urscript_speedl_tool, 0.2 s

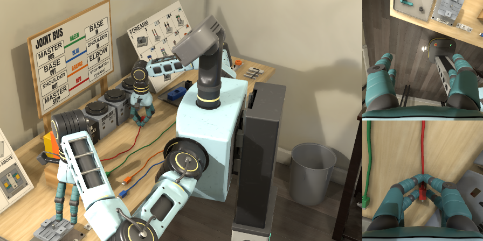R -135 1205 1824, 0 100 -4, -99 0 13, 0, tips 19 -4 131, 19 6 132, -19 13 130, -19 -13 130. L -238 908 1015, 0 100 0, 25 0 97, 112, tips 19 66 131, 19 -66 131, -19 -66 131, -19 66 131. Base. Camera 1221, 1 55 84, 100 -2 0

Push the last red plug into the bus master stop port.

speedl(in_tool([0.000, 0.000, 0.000, 0.00, 0.00, 0.00]), a=5) # right
rq_move(255) # right
set_thumb([0.000, 0.000, 0.000]) # right
set_index([0.000, -0.007, -0.008]) # right
set_middle([0.000, -0.007, -0.006]) # right
set_ring([0.000, 0.009, -0.008]) # right
speedl(in_tool([0.000, 0.000, 0.000, 0.00, 0.00, 0.00]), a=5) # left
rq_move(0) # left
set_thumb([0.000, 0.000, 0.000]) # left
set_index([0.000, 0.000, 0.000]) # left
set_middle([0.000, 0.000, 0.000]) # left
set_ring([0.000, 0.000, 0.000]) # left
set_base([0.000, 0.000, 0.00])
